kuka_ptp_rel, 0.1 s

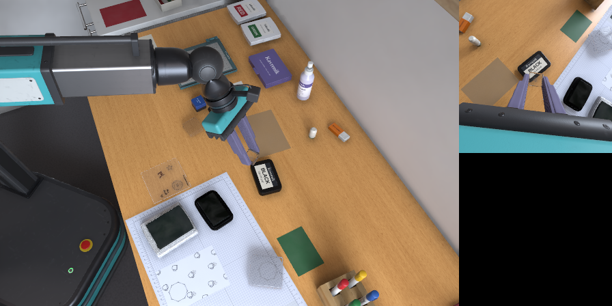R joints -31 82 152 -18 -65 -134, 732 319 87, 41 -8 -91, -18 -98 1, 30. Torso joints 639. Camera 872 -128 867, -21 47 -86, 93 37 -2

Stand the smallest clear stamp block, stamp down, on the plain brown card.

PTP_REL {A1 -1.20, A2 -0.19, A3 6.7, A4 0.57, A5 0.90, A6 -1.52}
GRIP(0.0)
